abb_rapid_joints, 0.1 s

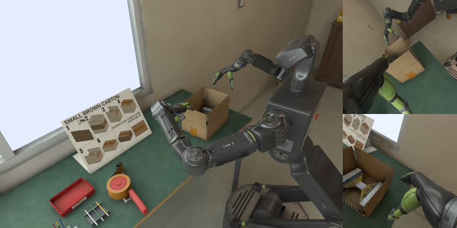R joints 51 57 -30 122 68 -82 48, 465 -209 196, 1 31 -95, 99 10 4, 96, tips 15 -12 123, 21 106 124, 4 106 126, -13 107 122, -28 101 104. L joints 75 58 -63 90 126 -77 -60, 466 212 183, 0 -24 -97, -1 97 -24, 96, tips 15 36 106, 21 -130 107, 4 -131 108, -12 -130 104, -31 -125 83. Torso joints 322. Base. Camera -120 1002 942, 52 -62 -58, -79 -61 -6
T_ROB_R: MoveAbsJ [51.1,57.2,-30.1,121.6,68.2,-82.0,48.3], vmax, fine, tool0;
T_ROB_R: g_MoveTo 96.0;
T_ROB_R: Set_thumb [14.8,-12.4,122.9];
T_ROB_R: Set_index [20.7,105.9,124.0];
T_ROB_R: Set_middle [4.2,106.1,125.6];
T_ROB_R: Set_ring [-12.5,106.7,121.8];
T_ROB_R: Set_little [-27.6,100.8,104.1];
T_ROB_L: MoveAbsJ [74.6,58.2,-62.9,89.6,125.8,-77.3,-60.4], vmax, fine, tool0;
T_ROB_L: g_MoveTo 96.0;
T_ROB_L: Set_thumb [14.7,36.5,105.5];
T_ROB_L: Set_index [20.7,-129.6,106.8];
T_ROB_L: Set_middle [3.9,-130.7,108.2];
T_ROB_L: Set_ring [-12.5,-130.5,104.1];
T_ROB_L: Set_little [-30.7,-125.1,83.1];
Set_torso [321.9];
Set_base [0.0,0.0,0.0];

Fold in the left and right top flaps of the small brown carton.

T_ROB_R: MoveAbsJ [54.0,54.2,-33.7,122.8,62.7,-88.1,56.3], vmax, fine, tool0;
T_ROB_R: Set_thumb [14.8,-12.5,123.3];
T_ROB_R: Set_middle [4.2,106.2,125.6];
T_ROB_R: Set_ring [-12.5,106.3,121.6];
T_ROB_R: Set_little [-28.3,103.4,102.4];
T_ROB_L: MoveAbsJ [71.4,59.2,-62.8,88.6,125.7,-77.3,-64.8], vmax, fine, tool0;
T_ROB_L: Set_thumb [14.7,36.3,105.6];
T_ROB_L: Set_middle [3.9,-130.5,108.3];
T_ROB_L: Set_little [-30.4,-124.4,83.9];
Set_base [0.0,0.1,0.0];
